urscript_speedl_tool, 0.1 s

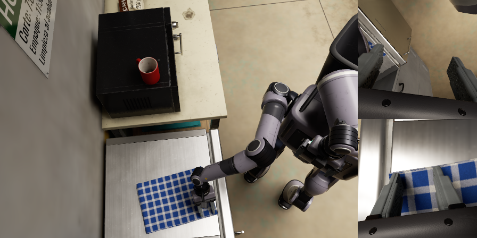R 47 1370 162, 15 81 -57, -96 -1 -26, 45. L 374 930 258, 0 100 0, 77 0 -64, 94. Camera 2242, -5 91 41, 100 6 0

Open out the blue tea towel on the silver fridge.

speedl(in_tool([0.012, 0.000, -0.016, 0.01, -0.02, 0.03]), a=5) # right
rq_move(160) # right
speedl(in_tool([0.000, 0.000, 0.000, 0.00, 0.00, 0.00]), a=5) # left
rq_move(0) # left
